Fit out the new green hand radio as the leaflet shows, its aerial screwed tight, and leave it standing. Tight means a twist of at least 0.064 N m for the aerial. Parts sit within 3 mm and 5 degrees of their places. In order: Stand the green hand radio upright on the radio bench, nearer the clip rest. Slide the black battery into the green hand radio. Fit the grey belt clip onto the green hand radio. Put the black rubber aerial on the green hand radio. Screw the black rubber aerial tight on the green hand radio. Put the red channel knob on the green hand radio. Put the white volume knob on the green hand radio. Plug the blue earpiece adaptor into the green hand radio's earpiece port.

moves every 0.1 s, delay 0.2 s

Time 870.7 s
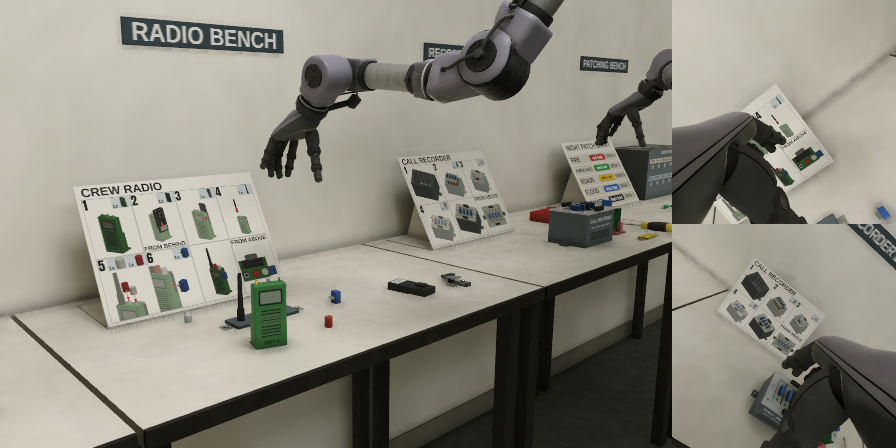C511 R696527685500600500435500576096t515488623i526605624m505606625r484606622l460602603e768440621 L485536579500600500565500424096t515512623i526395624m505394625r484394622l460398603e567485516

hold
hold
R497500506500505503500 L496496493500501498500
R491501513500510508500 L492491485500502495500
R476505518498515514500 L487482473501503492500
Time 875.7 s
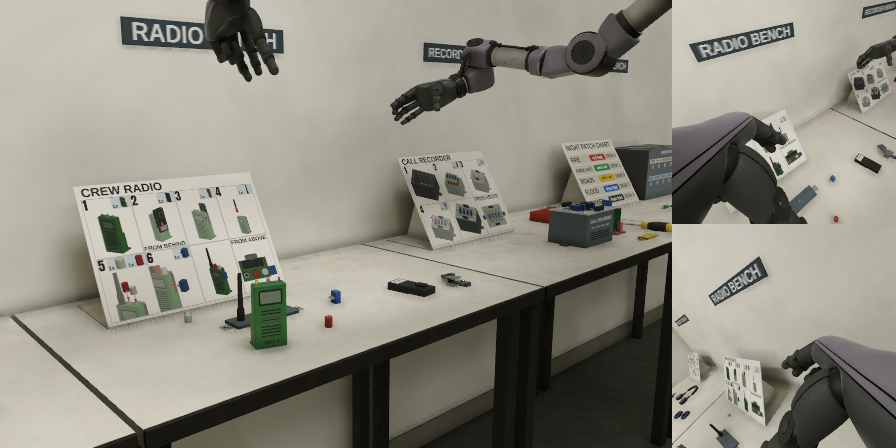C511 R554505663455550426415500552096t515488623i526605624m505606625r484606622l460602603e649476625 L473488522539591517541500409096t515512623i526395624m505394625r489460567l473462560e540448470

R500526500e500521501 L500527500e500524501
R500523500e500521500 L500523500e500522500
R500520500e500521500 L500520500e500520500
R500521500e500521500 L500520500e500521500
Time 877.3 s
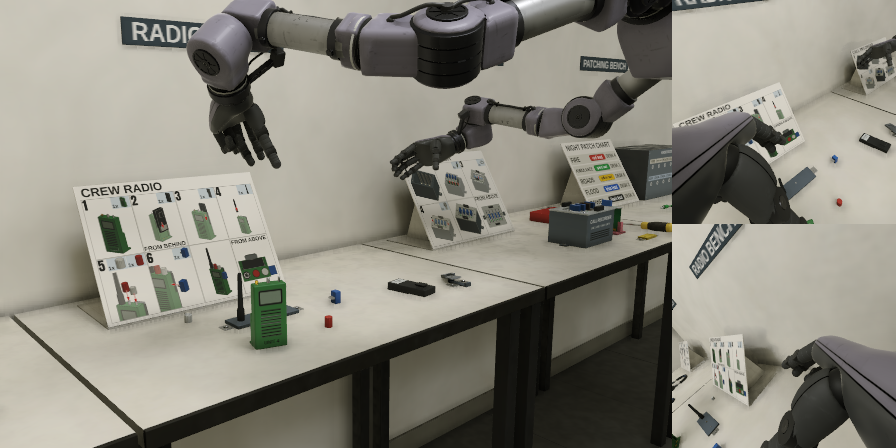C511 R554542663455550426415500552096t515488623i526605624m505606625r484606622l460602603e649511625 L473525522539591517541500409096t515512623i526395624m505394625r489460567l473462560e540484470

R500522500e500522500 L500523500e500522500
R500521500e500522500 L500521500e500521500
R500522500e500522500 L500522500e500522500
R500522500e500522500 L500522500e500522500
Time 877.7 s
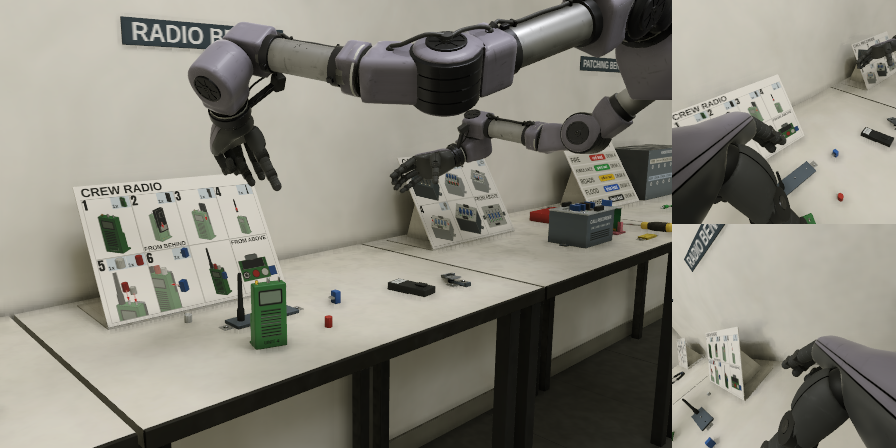C511 R554551663455550426415500552096t515488623i526605624m505606625r484606622l460602603e649520625 L473534522539591517541500409096t515512623i526395624m505394625r489460567l473462560e540493470

R500523500e500522500 L500523500e500523500
R500522500e500522500 L500522500e500522500
R500521500e500522500 L500521500e500521500
R500521500e500521500 L500521500e500522500
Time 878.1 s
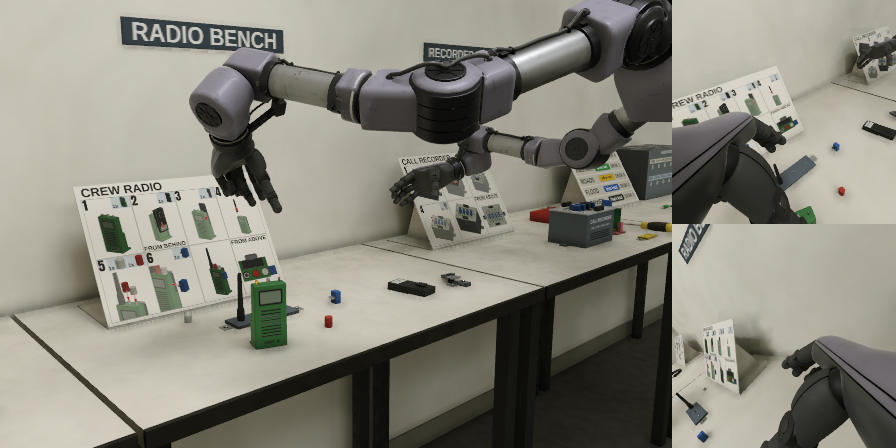C511 R554560663455550426415500552096t515488623i526605624m505606625r484606622l460602603e649529625 L473543522539591517541500409096t515512623i526395624m505394625r489460567l473462560e540502470

R500521500e500522500 L500521500e500521500
R500521500e500521500 L500521500e500521500
R500521500e500521500 L500521500e500521500
R500520500e500521500 L500520500e500521500
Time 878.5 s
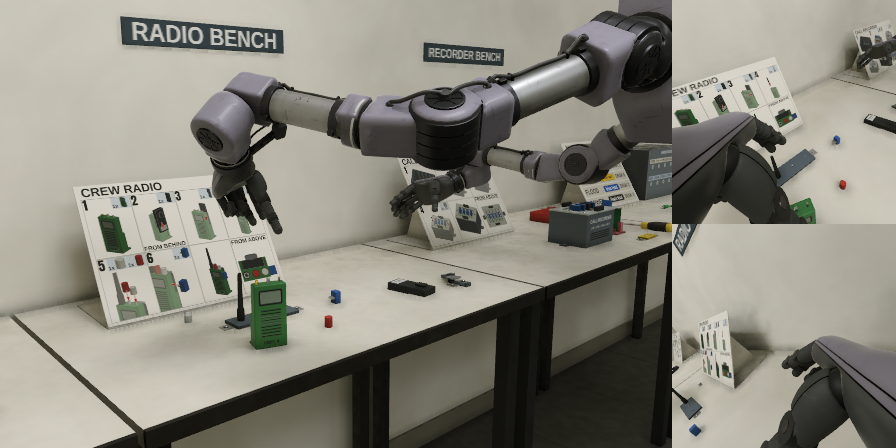C511 R554569663455550426415500552096t515488623i526605624m505606625r484606622l460602603e649538625 L473552522539591517541500409096t515512623i526395624m505394625r489460567l473462560e540511470

R500520500e500521500 L500520500e500521500
R500519500e500522500 L500519500e500520499
R500516500e500522499 L500516500e500519499
R500512500e500518499 L500512500e500515499
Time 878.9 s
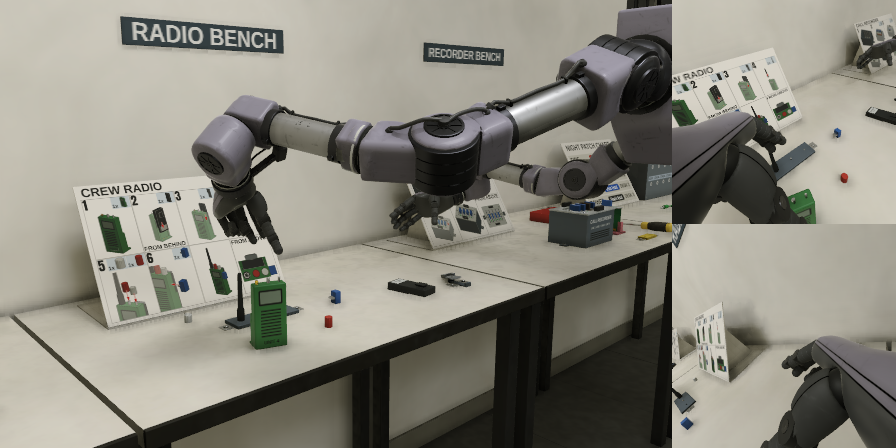C511 R554577663455550426415500552096t515488623i526605624m505606625r484606622l460602603e649547625 L473560522539591517541500409096t515512623i526395624m505394625r489460567l473462560e540519470

R500508500e500510500 L500508500e500509499
Re500503500
hold
hold
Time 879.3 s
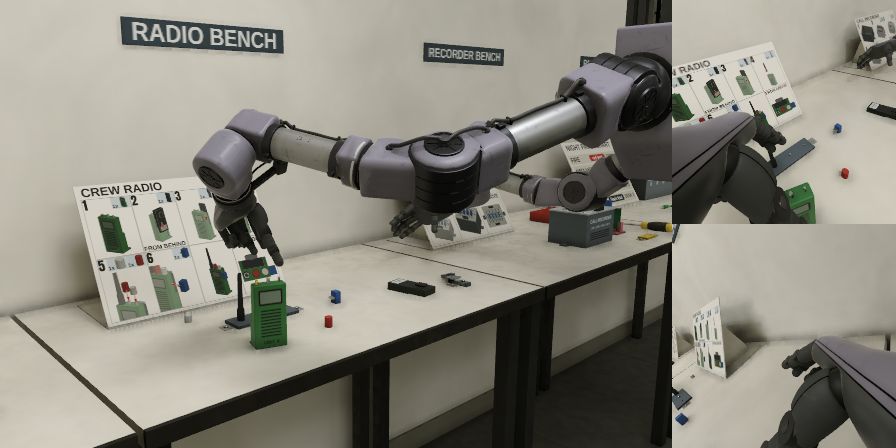C511 R554581663455550426415500552096t515488623i526605624m505606625r484606622l460602603e649552625 L473564522539591517541500409096t515512623i526395624m505394625r489460567l473462560e540523470

L499507500t500499500i500501500m500501500
L498514499501500500500t500496501i500504501m500504500
L498521500t500493501i499507501m500508500
L498525500t500491501i499509501m500510500
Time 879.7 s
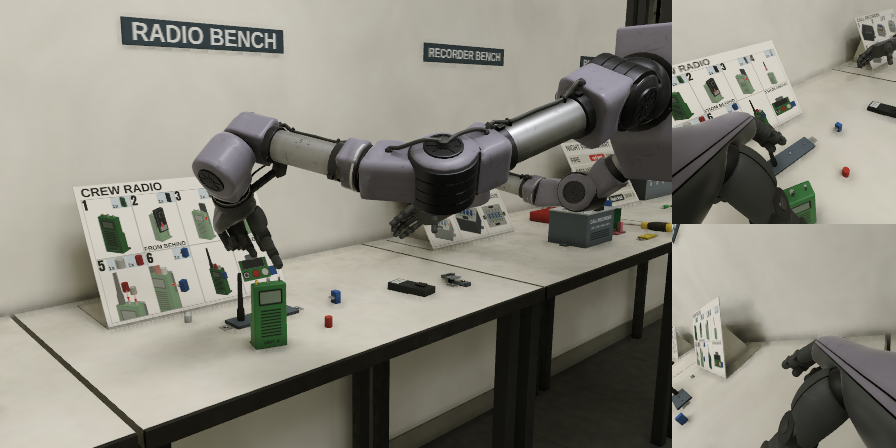C511 R554581663455550426415500552096t515488623i526605624m505606625r484606622l460602603e649552625 L472566522539591517541500409096t515511623i526397625m505395625r489460567l473462560e540525471

L499525500t500490500i499510500m500511500
L500522500t500489500i499510500m500511500
L500518500t500489500i499510500m500510500
L500515500t500489500i499510500m500510500
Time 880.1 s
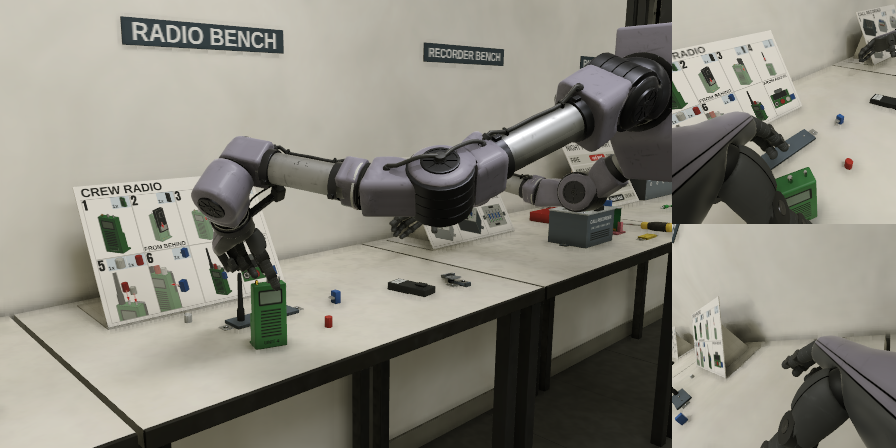C511 R554581664455550426415500552096t515488623i526605624m505606625r484606622l460602603e649552625 L472576522539590518541501409074t515498624i524409626m505409625r489460567l473462560e540529475

L500509500t500494500i500503500m500505500
Lt500496500i500503500m500505500
Lm500501500
Lt500488499i499507499m500506499r500500498l500500498
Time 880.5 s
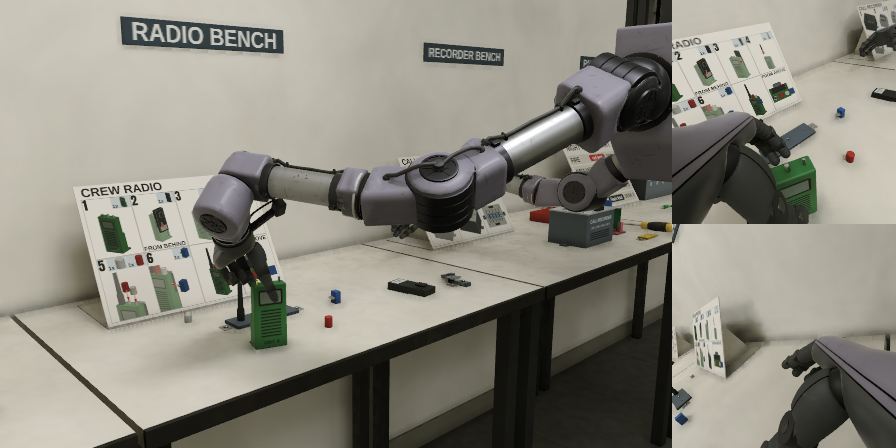C511 R554581663455550426415500552096t515488623i526605624m505606625r484606622l460602603e649552625 L472580522539590518541501409056t515488624i524417626m505418625r489460567l473462560e540531476

Lt500498500i500502500m500503500r500500499l500500499
Lt500498500i500503500m500505500
Lt500498500i500505500m500504500r500500501l500500501
Lm500505500
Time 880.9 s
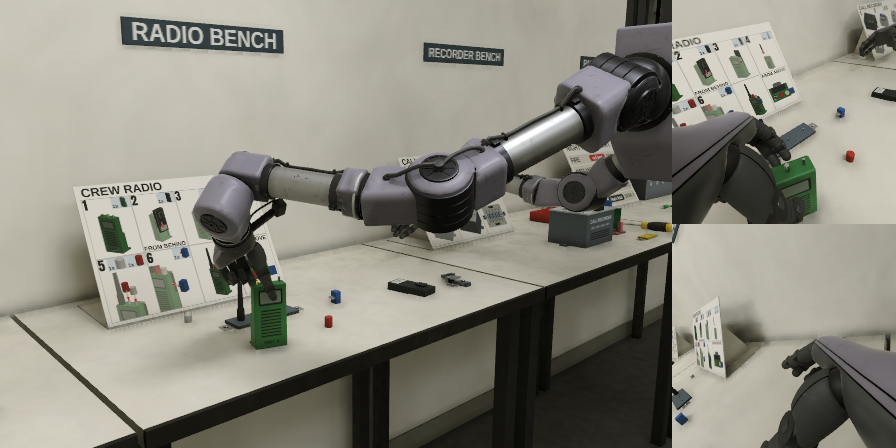C511 R554581663455550426415500552096t515488623i526605624m505606625r484606622l460602603e649552625 L472580522539591518541501409046t515483624i523421626m505423625r489460565l473462559e540531476

Lt500496500i499505500m500505500
Lt500497500i500505500m500504500
Lt500497500i500505500m500505500
Lt500497500i500505500m500504500
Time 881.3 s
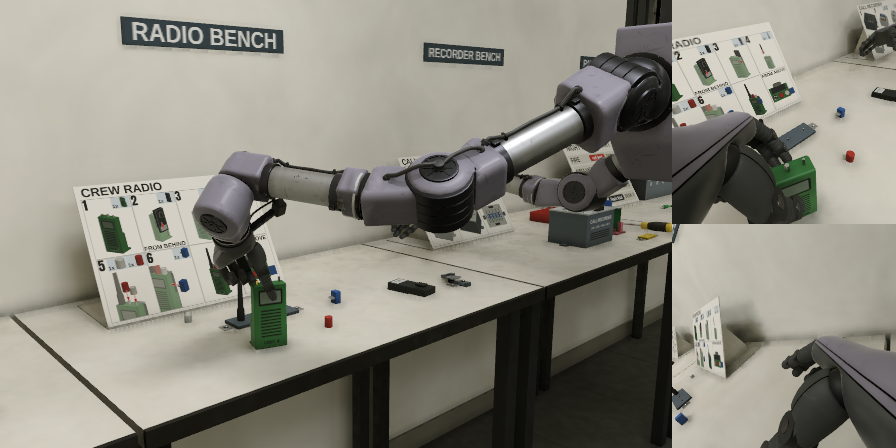C511 R554581663455550426415500552096t515488623i526605624m505606625r484606622l460602603e649552625 L472580522539591518541501409035t515479624i523429625m505429625r489460566l473462560e540531476

Lt500497500i500505500m500504500
Lt500496500i500505500m500505500
Li499505500m500505500
Lt500496500i499505500m500505500
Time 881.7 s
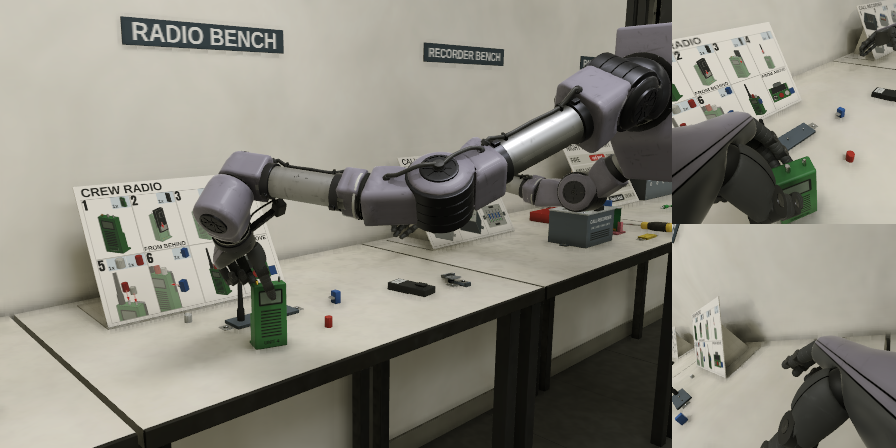C511 R554581663455550426415500552096t515488623i526605624m505606625r484606622l460602603e649552625 L472580522539591518541501409026t515475624i522435625m505434625r489460566l473462560e540531476

Lt500496500i499505500m500505500
Lt500499500i500502500m500501500
Lt501487496i499507497m500505497r500500498l500500499
Lt502475491i499512495m500511494r500500497l500500497
Lt503468488i499516494m500514493r500500497
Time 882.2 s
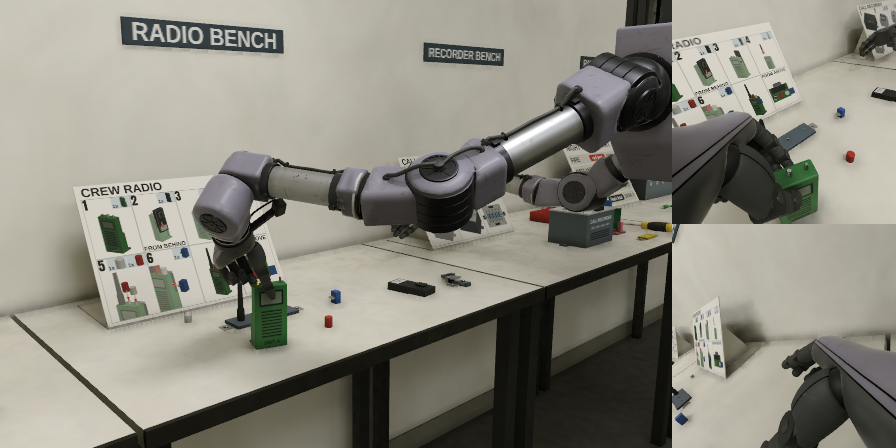C511 R554581663455550426415500552096t515488623i526605624m505606625r484606622l460602603e649552625 L472580522539591518541501409021t515474625i522439626m505438626r489460566l473462560e540531476

Lr500500497l500500497
Li499517493m500515493r500500497l500500498
Lr500500497l500500498
Lr500500497l500500498
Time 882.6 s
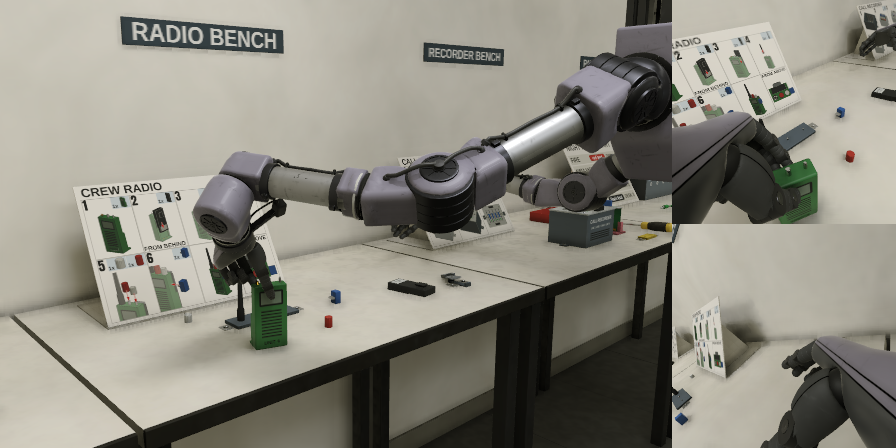C511 R554581663455550426415500552096t515488623i526605624m505606625r484606622l460602603e649552625 L472580522539591518541501409017t515471624i522439625m505439625r489460562l473462556e540531476

hold
Lt504469488i499516494r500499497l500499498
L499498500
L499491500
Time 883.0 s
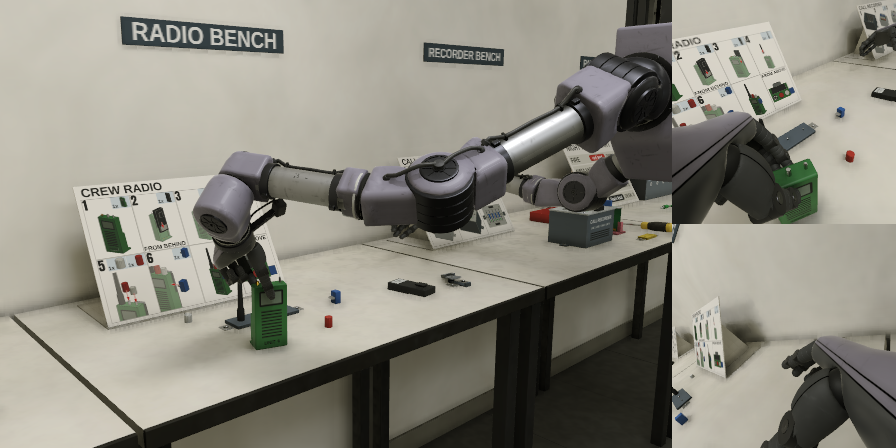C511 R554581663455550426415500552096t515488623i526605624m505606625r484606622l460602603e649552625 L472580522539591518541501409017t515472624i522440625m505439625r489460558l473462553e540531476

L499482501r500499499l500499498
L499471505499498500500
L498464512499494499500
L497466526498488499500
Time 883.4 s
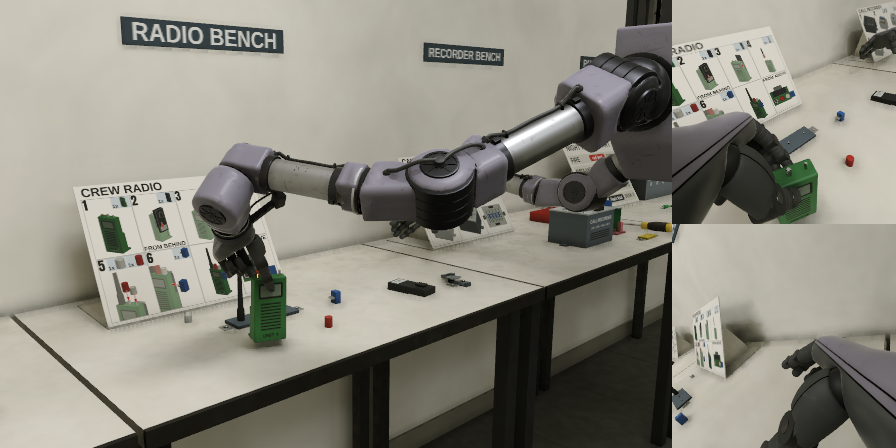C511 R554581663455550426415500552096t515488623i526605624m505606625r484606622l460602603e649552625 L472573523538591518542500409017t515471624i522439625m505439625r488458556l472461551e540529474

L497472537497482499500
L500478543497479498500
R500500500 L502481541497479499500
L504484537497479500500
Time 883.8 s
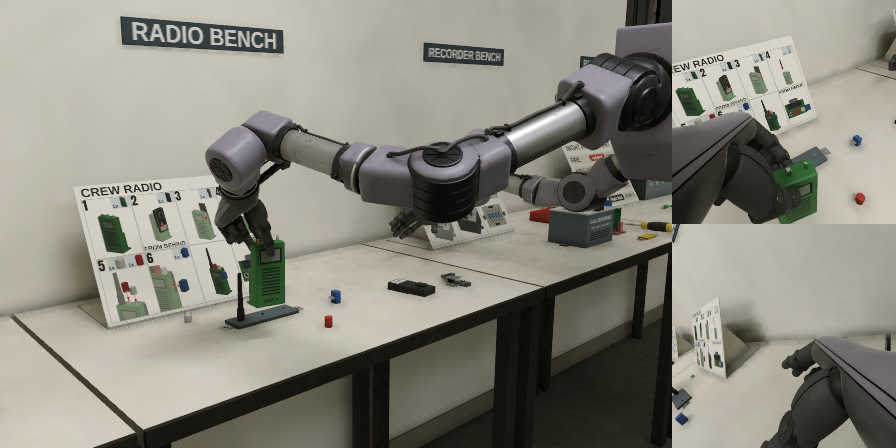C511 R554581664455550426415500552096t515488623i526605624m505606625r484606622l460602603e649552625 L471562536536591522561495421017t515471624i522439625m505439625r488458556l472461551e540527472

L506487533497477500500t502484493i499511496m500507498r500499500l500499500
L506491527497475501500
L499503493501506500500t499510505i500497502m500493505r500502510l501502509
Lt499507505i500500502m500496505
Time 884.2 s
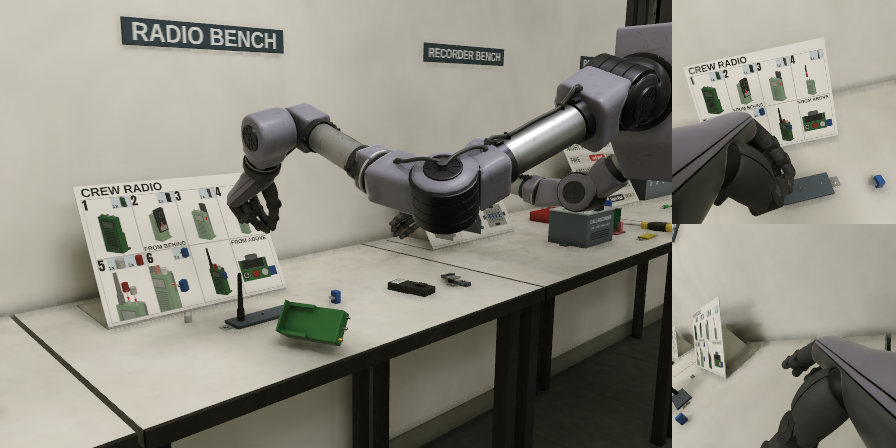C511 R554581663455550426415500552096t515488623i526605624m505606625r484606622l460602603e649552625 L473556550527592528583492444000t516455620i521447624m505451620r488457556l472460551e542533474

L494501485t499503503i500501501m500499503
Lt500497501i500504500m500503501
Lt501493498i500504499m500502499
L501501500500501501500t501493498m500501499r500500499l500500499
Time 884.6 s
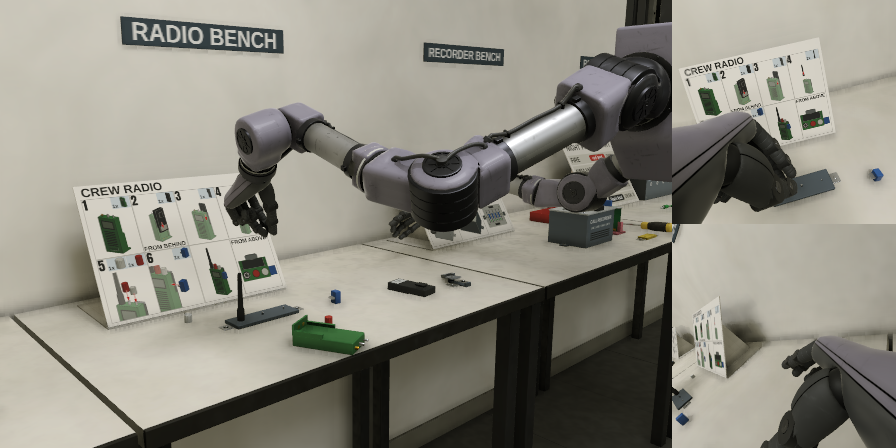C511 R554581663455550426415500552096t515488623i526605624m505606625r484606622l460602603e649552625 L472557545531591525574493433000t515460624i521447625m505449625r489460566l473463560e541530473

L501504497499505503500t500508501i501488502m500487502
L503508495499511505500t500531502i503470502m500470503r500500501
L506513493499518508500t500543501i504460500m500460501r500500501l500500501
L507516491499524512500t500535499l500500501
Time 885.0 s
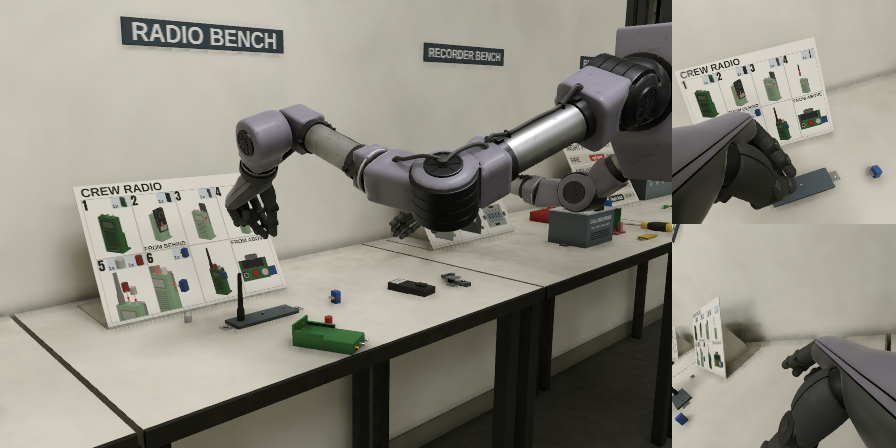C511 R554581663455550426415500552096t515488623i526605624m505606625r484606622l460602603e649552625 L472559545530593522569495427019t515469626i522435627m505435627r489460565l473463559e541530472

L507519489499527514500i502484498m500483498
L507520488499528515500
L506520487500527515500m500497499
L505519487500527516500
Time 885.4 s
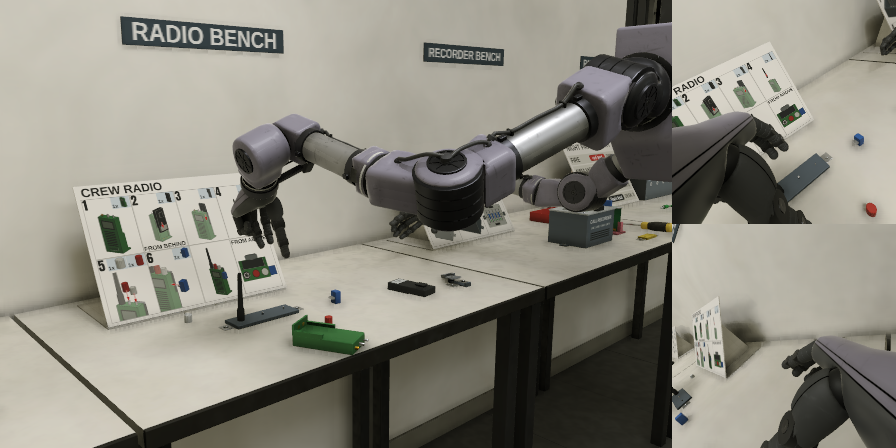C511 R554581663455550426415500552096t515488623i526605624m505606625r484606622l460602603e649552625 L475567540518598512539504408084t515503625i525404626m505404626r489460566l473463560e542529469

L504518487500526516500
L504518487501527517500
L503517487501526517500
L502517487501526517500
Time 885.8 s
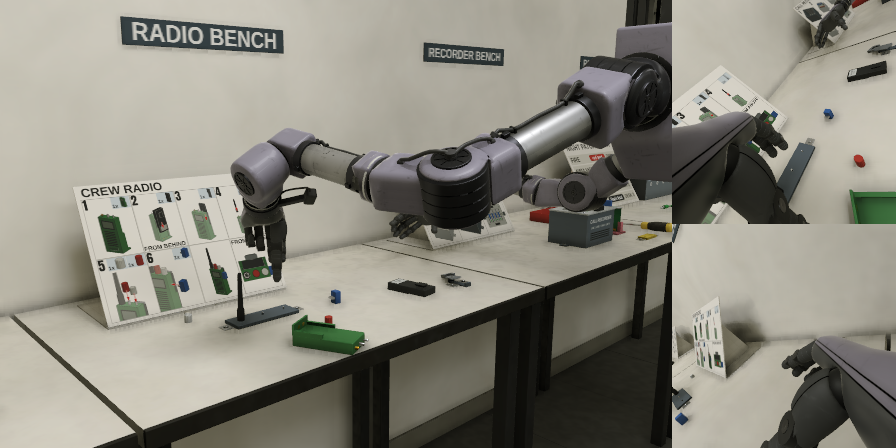C511 R554581663455550426415500552096t515488623i526605624m505606625r484606622l460602603e649552625 L476574535498600510499510400086t515504625i525404626m505403625r489460566l473463560e544528466

L502517488502526518500
L502516489502526518500
L502514490502525517500
L502511492502521515500
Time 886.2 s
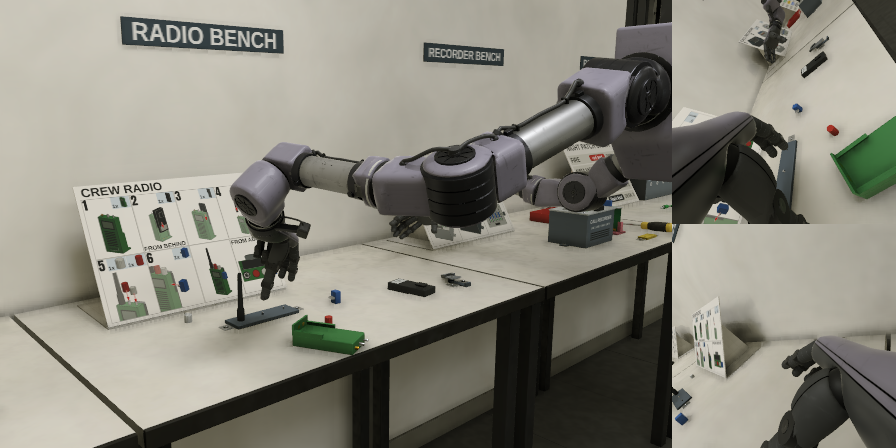C511 R554581663455550426415500552096t515488623i526605624m505606625r484606622l460602603e649552625 L476581530478596516461507408086t515504625i525404626m505403625r489460566l473463560e545527463

L502508494501515511500
L502505496501510507500
L501502498500505503500
hold
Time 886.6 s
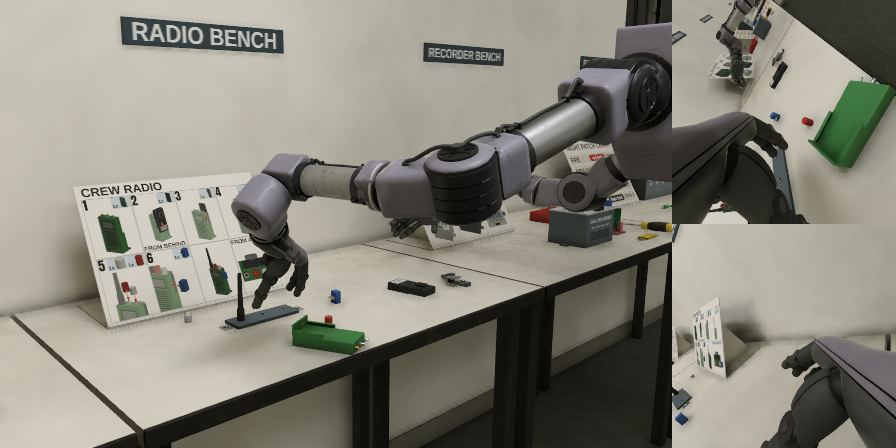C511 R554581663455550426415500552096t515488623i526605624m505606625r484606622l460602603e649552625 L476585528467591525440500420086t515504625i525404626m505403625r489460566l473463560e546526462

hold
B501498501
B505491508
L500501501 B511479519
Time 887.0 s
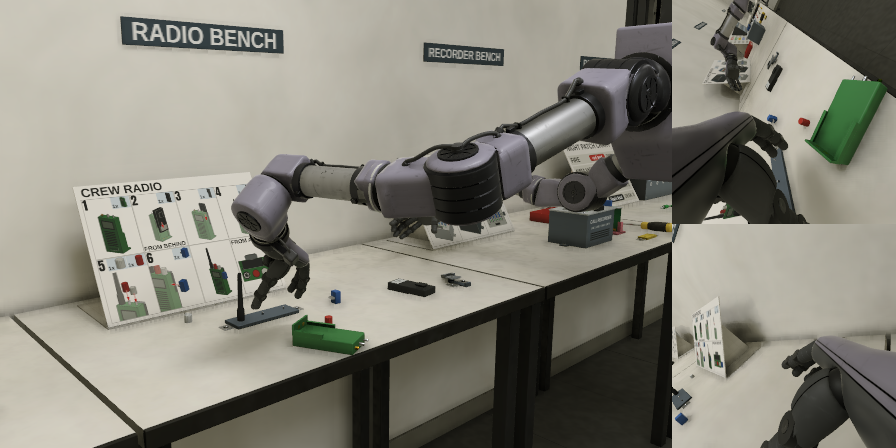C511 R554581663455550426415500552096t515488623i526605624m505606625r484606622l460602603e649552625 L476585527467591525439499421086t515504625i525404626m505403625r489460566l473463560e546526462

B518466532
L501501503 B524455541
B529448547
B530446549
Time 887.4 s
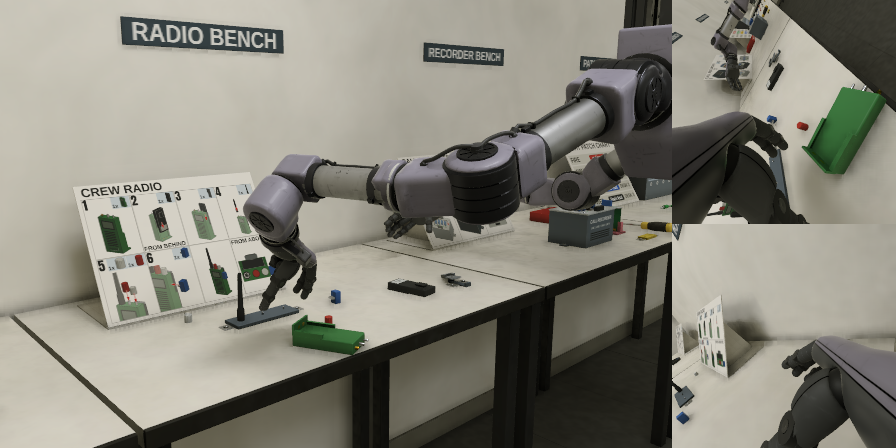C511 R549581667461550423411500545096t515488623i526605624m505606625r484606622l460602603e647552636 L483585525465591523445500416086t515504625i525404626m505403625r489460566l473463560e557527466

B530446550
B527451546
B522461536
B515472526
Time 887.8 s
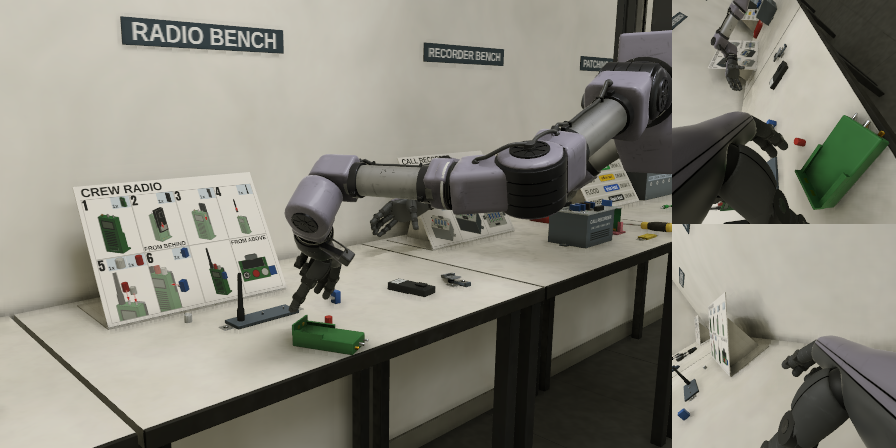C511 R540581675472550418405500532096t515488623i526605624m505606625r484606622l460602603e641552657 L494585525462591518457500410086t515504625i525404626m505403625r489460566l473463560e576527476

B508485515
hold
hold
hold
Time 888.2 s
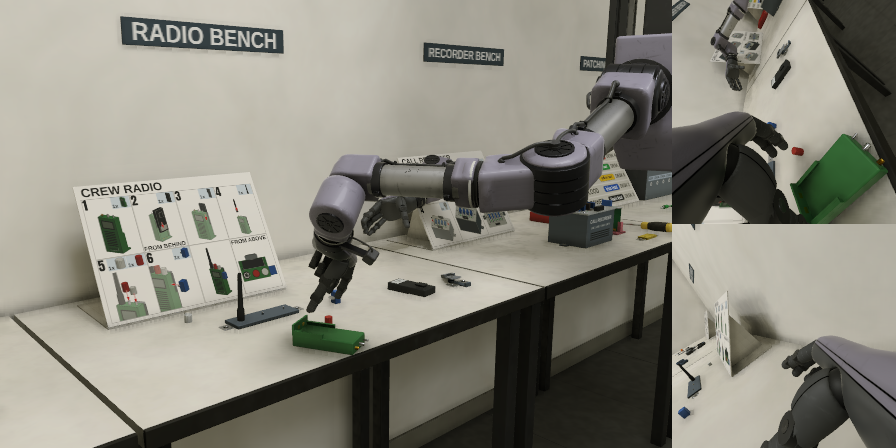C511 R537581677476550417404500527096t515488623i526605624m505606625r484606622l460602603e638552664 L498585525461591516462500407086t515504625i525404626m505403625r489460566l473463560e582527480

hold
hold
hold
hold
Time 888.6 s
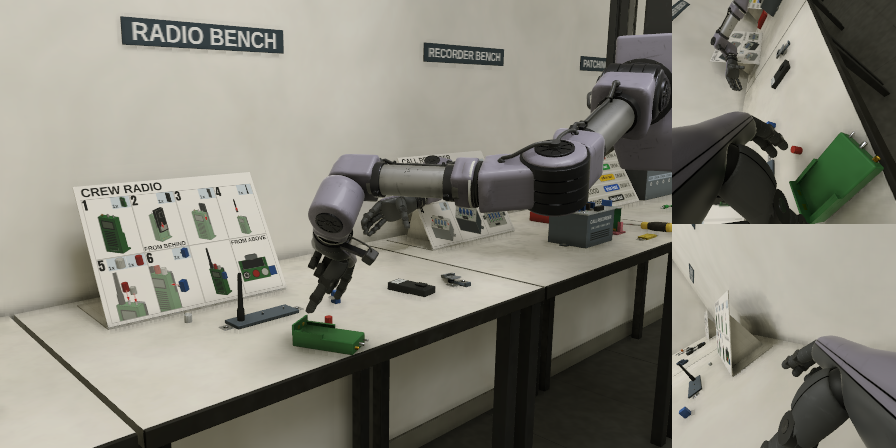C511 R536581676476550417404500528096t515488623i526605624m505606625r484606622l460602603e638552664 L498585524461591516462500408086t515504625i525404626m505403625r489460566l473463560e582527480

L501509499
L502519499
L503530499
L501534499
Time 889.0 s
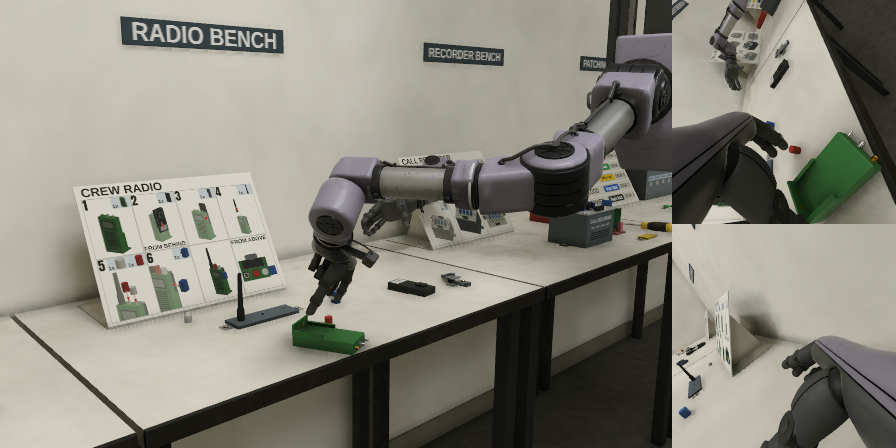C511 R536581676476550417404500528096t515488623i526605624m505606625r484606622l460602603e638552664 L498589524461591516462500408086t515504625i525404626m505403625r489460566l473463560e582529481

L499530500
L498520501
L498511500500500500500
hold
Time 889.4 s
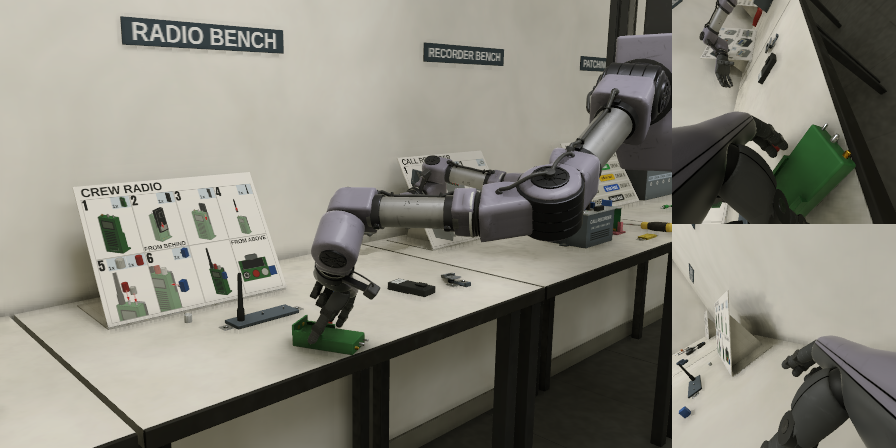C511 R536581676476550417404500528096t515488623i526605624m505606625r484606622l460602603e638552664 L498600524461591516462500408086t515504625i525404626m505403625r489460566l473463560e582538486

hold
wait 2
Lt500499500i500501500m500502500
Lt500496500i500504500m500505500
Lt500496500m500505500
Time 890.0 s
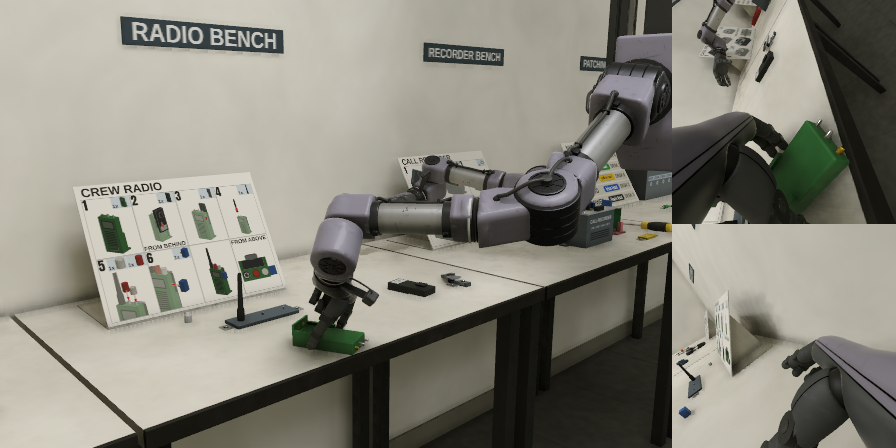C511 R536581676476550417404500528096t515488623i526605624m505606625r484606622l460602603e638552664 L498601524461591516462500408085t515503625i525404626m505404625r489460566l473463560e582539487

Lt500496500i500504500m500505500
Lt500496500i500504500m500505500
Lt500496500i500504500m500505500
Lt500496500i500504500m500505500
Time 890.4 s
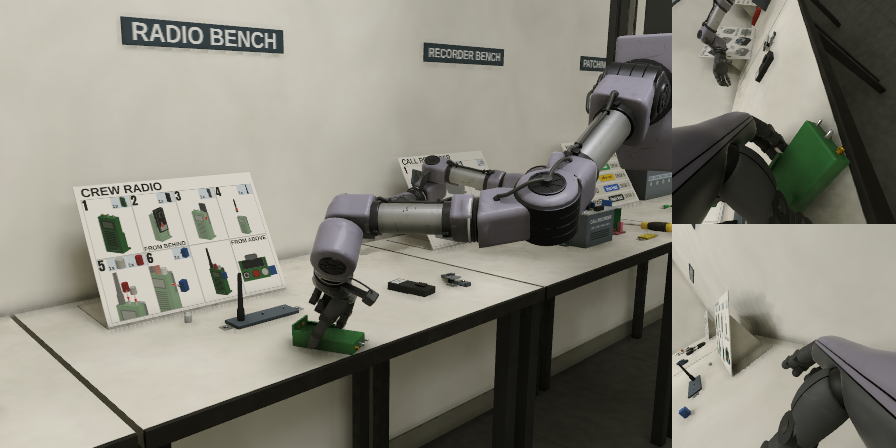C511 R536581676476550417404500528096t515488623i526605624m505606625r484606622l460602603e638552664 L498601524461591516462500408074t515498625i524409626m505410625r489460566l473463560e582539487

Lt500496500i500504500m500505500
Lt500496500i500504500m500505500
Lt500496500i500504500m500501500
Lt500496500i500504500m500499500
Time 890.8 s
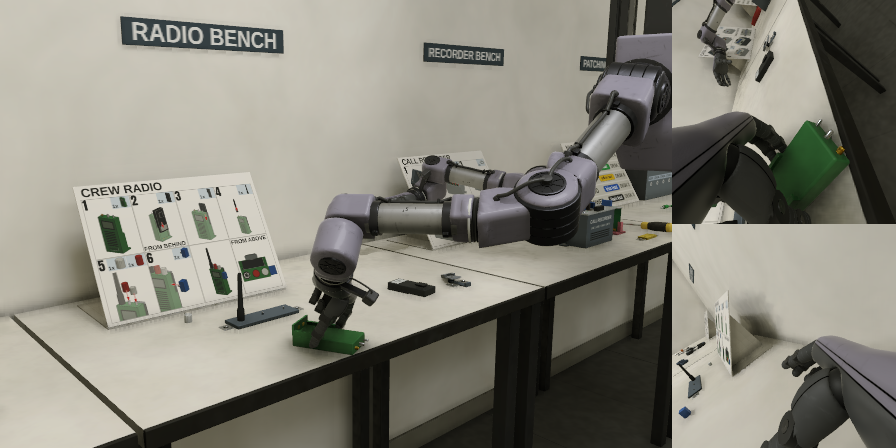C511 R536581676476550417404500528096t515488623i526605624m505606625r484606622l460602603e638552664 L498601524461591516462500408063t515493625i524414626m505416625r489460566l473463560e582539487

Lt500496500i500504500
Lt500496500i500505500
Lt500496500i500502500m500503500
Lt501483498i499508499m500509498r500500498l500500498
Lt502471495i499514498m500514497r500500497
Lt502467493i499516498m500515497r500500497l500500497
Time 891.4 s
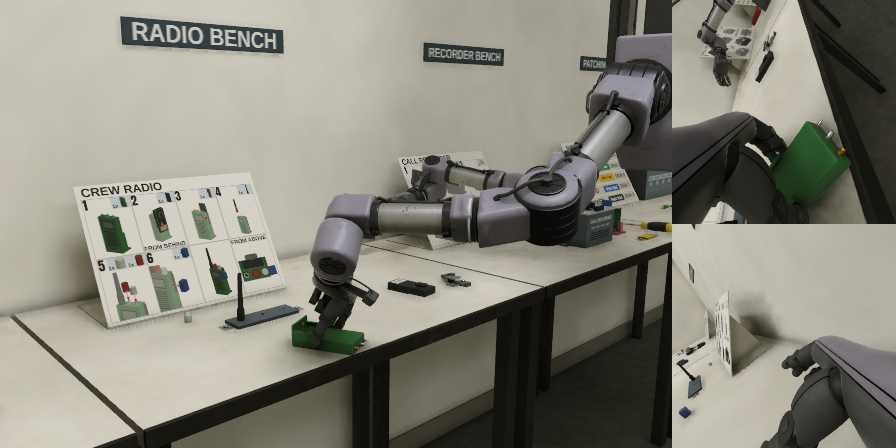C511 R536581676476550417404500528096t515488623i526605624m505606625r484606622l460602603e638552664 L498601524461591516462500408056t515489625i524418626m505418625r489460566l473463559e582539487

Lt502466492i499519497m500517496r500500497
Lr500500497l500500498
Lr500500497l500500498
Lt503467492r500500497l500500498
hold
